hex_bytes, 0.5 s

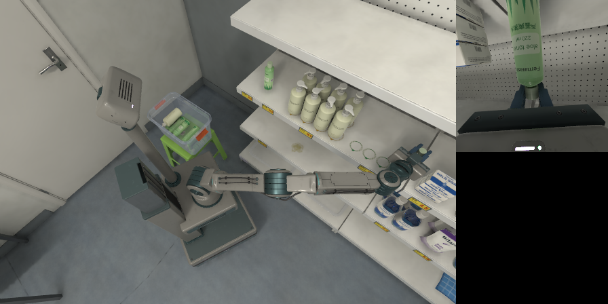R 636 830 410, 81 11 58, -58 -1 82, 24. Base. Camera 1890, -8 88 46, 100 9 0

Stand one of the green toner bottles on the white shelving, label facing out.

84C7FE7EA7FC7EE817A52800800800
